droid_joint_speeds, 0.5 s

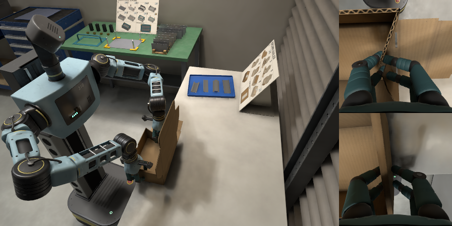R joints 100 36 -114 110 -95 68 -20, 443 -110 837, 11 1 -99, 8 -100 0, 10, tips 18 -27 130, 19 -1 128, -19 0 128, -19 -24 129. L joints 58 42 -67 110 -112 97 157, 433 143 833, 0 -1 -100, -10 100 -1, 0, tips 18 -17 115, 19 -31 134, -19 -26 134, -19 -11 112. Torso joints 643. Base. Camera 817 -522 1687, -33 66 -67, 92 40 -6

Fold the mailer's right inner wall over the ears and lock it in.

[-0.02, -0.01, -0.01, -0.02, -0.02, -0.02, 0.00, 1.00, 0.000, 0.006, 0.000, 0.000, -0.015, -0.001, 0.000, -0.012, 0.000, 0.000, 0.007, 0.000, 0.00, 0.00, 0.00, -0.01, 0.00, 0.00, 0.00, 1.00, 0.000, 0.000, 0.000, 0.000, 0.000, 0.000, 0.000, 0.000, 0.000, 0.000, 0.000, 0.000, 0.000, 0.000, 0.000, 0.000]
